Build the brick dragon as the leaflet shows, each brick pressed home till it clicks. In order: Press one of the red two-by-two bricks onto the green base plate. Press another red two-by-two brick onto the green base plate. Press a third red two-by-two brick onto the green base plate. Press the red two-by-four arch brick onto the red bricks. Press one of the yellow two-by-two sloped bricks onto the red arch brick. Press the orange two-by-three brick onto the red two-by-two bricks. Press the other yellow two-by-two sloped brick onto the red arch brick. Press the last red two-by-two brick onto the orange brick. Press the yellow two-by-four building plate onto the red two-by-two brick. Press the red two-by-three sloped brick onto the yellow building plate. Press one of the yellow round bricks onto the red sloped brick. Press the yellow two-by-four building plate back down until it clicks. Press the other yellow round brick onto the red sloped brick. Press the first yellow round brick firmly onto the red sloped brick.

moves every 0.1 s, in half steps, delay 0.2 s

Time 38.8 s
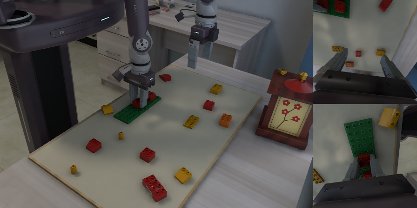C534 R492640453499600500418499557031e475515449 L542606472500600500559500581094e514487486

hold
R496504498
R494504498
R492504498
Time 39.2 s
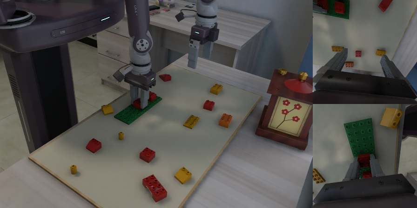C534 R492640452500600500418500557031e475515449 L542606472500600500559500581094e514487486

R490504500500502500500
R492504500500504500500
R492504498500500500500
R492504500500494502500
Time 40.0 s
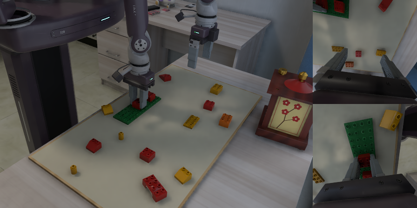C534 R491640452500600501417500556031e475515449 L542607472500600500559500581094e514487486

R498504498500504500500
hold
hold
hold
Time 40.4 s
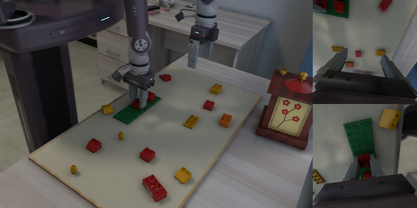C534 R491640452500600500419500558031e475515449 L542606472500600500559500581094e514487486

R498502500500500500500
R500504500
hold
R502504500500496500500
R502502500500492500500
R502502500500496498500
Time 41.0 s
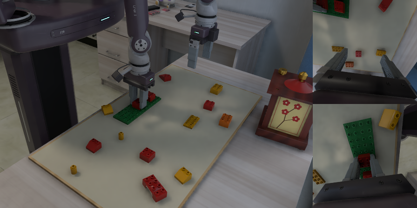C534 R491640452499600500417499556031e475515449 L542606472500600500559500581094e514487486

R500504500500504498500
R500504500500508498500
R498502500
R498502500500498500500
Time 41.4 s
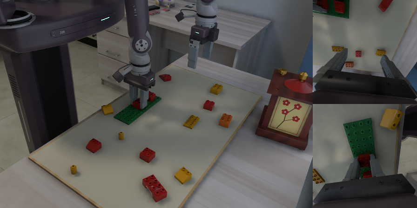C534 R492640452500600500419500558031e475515449 L542606472500600500559500581094e514487486

R496504500500494500500
hold
R494502500500500500500
R492504500500504500500
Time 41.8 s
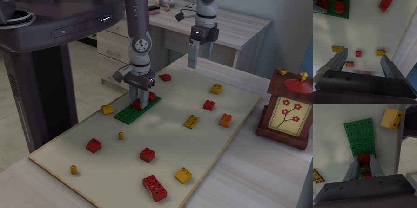C534 R492640452500600500417500556031e475515449 L542607472500600500559500581094e514487486

R492504500500506500500
R494504502500500500500
R498504500
R498504500
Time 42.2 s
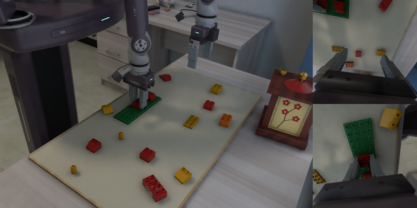C534 R491640452501600500418500558031e475515449 L542607472500600500559500581094e514487486

hold
hold
hold
R498502502500496500500
hold
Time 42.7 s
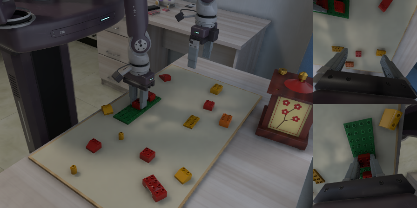C534 R491640452500600500418500557031e475515449 L542607472500600500559500581094e514487486

R500504500500500500500
R500504502500504500500
hold
R502502498500504500500
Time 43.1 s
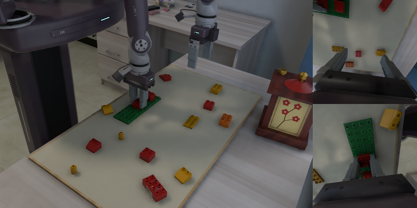C534 R491640452500600500418500557031e475515449 L542606472500600500559500581094e514487486

R500504498
R498504498
hold
hold
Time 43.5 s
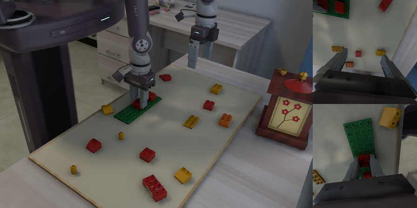C534 R492640452500600500419500559031e475515449 L542607472500600500559500581094e514487486

R498504498500498500500
R498502498500496500500
R498504498500494498500
hold
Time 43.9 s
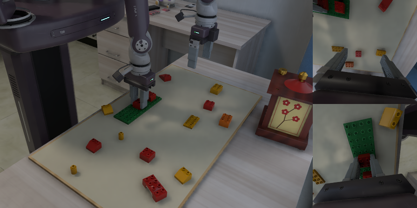C534 R492640452500600500418499557031e475515449 L542607472500600500559500581094e514487486

R496504500
R496504500500500500500
R496504500500502500500
hold
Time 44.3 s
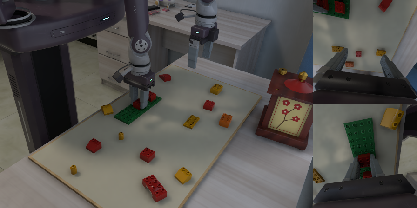C534 R492640452500600501418500557031e475515449 L542607472500600500559500581094e514487486

R496506500
R496508500
R496510500
R496510500502502500500
R496512500
R496514500
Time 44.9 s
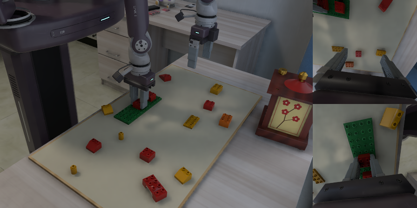C534 R492640452500600501418500557031e475515448 L542606472500600500559500581094e514487486

R496514500500500502500
R496516500
R498498500500500500500
hold
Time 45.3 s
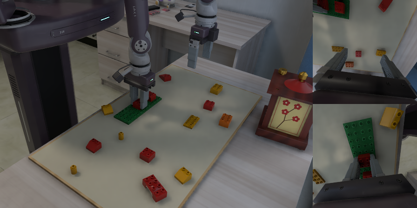C534 R492640452500600501418499558031e475515448 L542606472500600500559500581094e514487486

R500500500
hold
hold
R498498500500500498518
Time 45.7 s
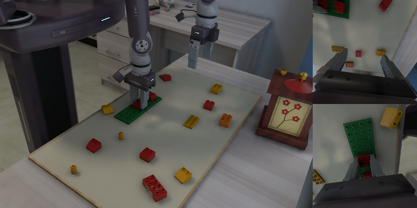C534 R492640452500600501418499558031e475515449 L542607472500600500559500581094e514487486

hold
hold
hold
hold
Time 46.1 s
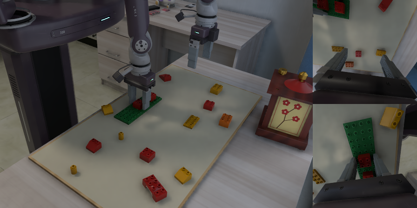C534 R492640452500600501418500558049e475515449 L542606472500600500559500581094e514487486

R498496500
R496490500
R498482500
R500476500
R498474500
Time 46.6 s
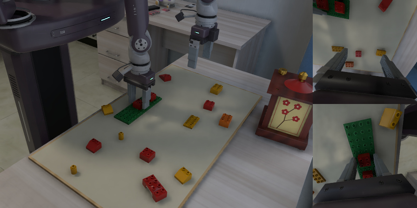C534 R492638452500600501418500558049e475513449 L542607472500600500559500581094e514487486

R498476500
R498482500
R500486500
hold
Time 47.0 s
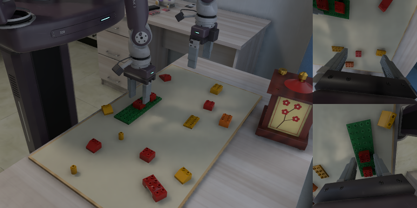C534 R492633452500600501418500558049e473509448 L542607472500600500559500581094e514487486

hold
hold
R499498488
R499498476500500500504
R502496466
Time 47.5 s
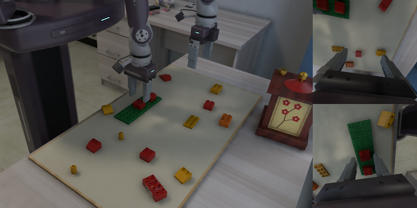C534 R492633452500600501418500558049e473508447 L542607472500600500559500581094e514487486

R506494456
R507496444
R507498434
R507498426
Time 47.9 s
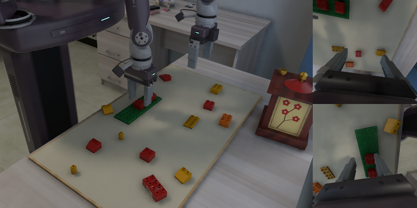C534 R493632443500600501418500558053e474507440 L542607472500600500559500581094e514487486

R509498424
R511498422498502500500
R512500418498502500504
R510498418
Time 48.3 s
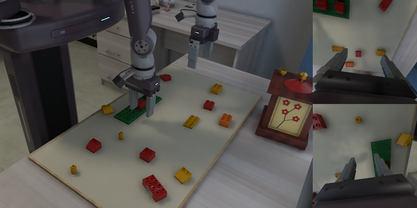C534 R496632427500600501418499558053e474508427 L542607472500600500559500581094e514487486

R510494418498500498497
R509494422
R507498430498500500500
R509500438
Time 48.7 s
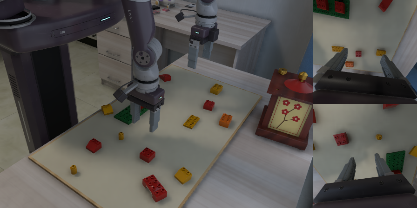C534 R498631409501600501419500558054e472509415 L542607472500600500559500581094e514487486

R509500444
R506504454
R504506466
R499510482
